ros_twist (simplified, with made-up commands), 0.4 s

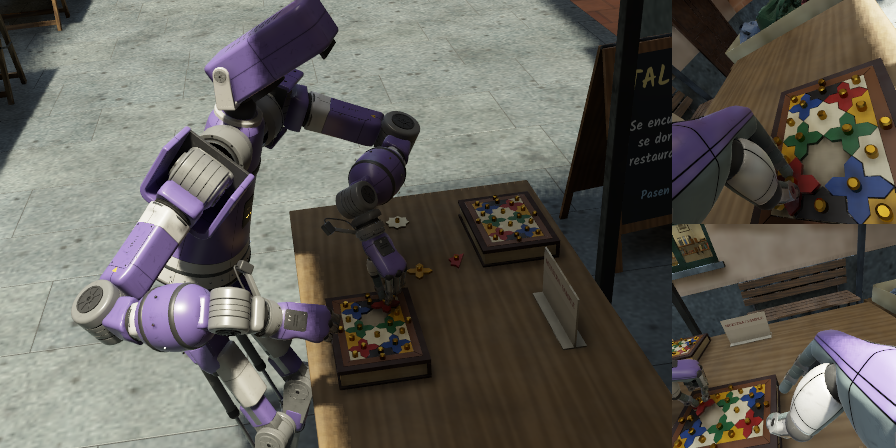R 336 -346 212, -5 71 -70, 100 6 0, 15, tips 15 26 124, 15 68 125, 6 44 74, -10 40 66. L 379 -73 75, 0 0 -100, -80 60 0, 2, tips 15 -33 125, 17 -55 126, 6 -45 63, -10 -43 55. Base. Camera 798 -1457 1135, -30 80 -51, 95 30 -9

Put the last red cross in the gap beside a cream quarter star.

right_twist: {linear: {x: 0.000, y: 0.000, z: 0.000}, angular: {x: 0.00, y: 0.00, z: 0.00}}
right_gripper: {position: 0.014}
right_thumb: {thumb_x: 0.000, thumb_y: 0.000, thumb_z: 0.000}
right_index: {index_x: 0.000, index_y: 0.000, index_z: 0.000}
right_middle: {middle_x: 0.000, middle_y: 0.000, middle_z: 0.000}
right_ring: {ring_x: 0.000, ring_y: 0.000, ring_z: 0.000}
left_twist: {linear: {x: -0.002, y: 0.000, z: -0.007}, angular: {x: 0.02, y: 0.00, z: 0.00}}
left_gripper: {position: 0.000}
left_thumb: {thumb_x: 0.005, thumb_y: 0.000, thumb_z: 0.001}
left_index: {index_x: 0.000, index_y: 0.000, index_z: 0.000}
left_middle: {middle_x: 0.000, middle_y: 0.000, middle_z: 0.000}
left_ring: {ring_x: 0.000, ring_y: 0.000, ring_z: 0.000}
cmd_vel: {linear: {x: 0.000, y: 0.000}, angular: {z: 0.000}}
